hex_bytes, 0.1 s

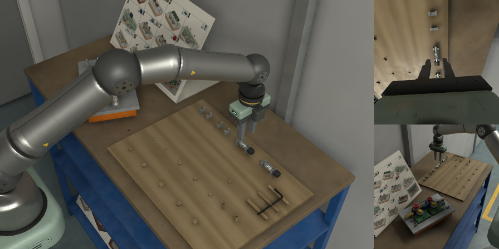R 170 957 933, 0 100 0, 79 0 61, 30. Base. Camera 1040, 0 71 71, 100 0 0

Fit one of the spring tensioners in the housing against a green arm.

8157FD87B800800800BB3800800800
